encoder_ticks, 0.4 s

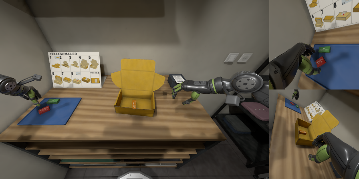R joints 78 80 -66 120 108 -51 -17, 422 -227 172, 14 21 -97, 58 78 25, 40, tips 15 19 124, 21 73 126, 4 74 126, -12 75 122, -28 76 109. L joints 50 81 -41 89 57 -74 47, 477 580 103, 0 0 -100, -76 -65 0, 62, tips 15 -8 124, 21 -85 125, 4 -85 125, -13 -86 122, -28 -88 109. Torso joints 343. Base. Head 0 40. Camera 106 1 502, 77 0 -64, 0 -100 0
2934,2956,1298,3414,3277,1463,1859,40,15,19,124,21,73,126,4,74,126,-12,75,122,-28,76,109,2618,2968,1586,3065,2701,1207,2583,62,15,-8,124,21,-85,125,4,-85,125,-13,-86,122,-28,-88,109,343,0,0,2048,2047,2503

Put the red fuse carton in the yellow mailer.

2935,2956,1298,3414,3277,1462,1860,40,15,19,124,21,74,126,4,74,126,-12,75,122,-27,76,109,2591,2964,1575,3027,2679,1248,2606,62,15,-8,124,21,-85,125,4,-85,125,-13,-86,122,-27,-88,109,343,0,0,2048,2048,2503
